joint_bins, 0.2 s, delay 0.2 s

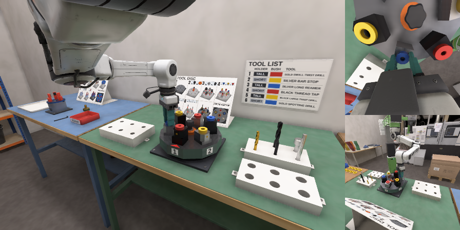R joints -31 74 94 83 -75 -84 27, 830 -124 134, 0 0 -100, -99 -17 0, 35. Torso joints 555. Base. Camera 188 6 415, 91 -21 -36, -24 -97 -4

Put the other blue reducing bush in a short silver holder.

128 128 128 128 128 128 128 139 128 128 128 128
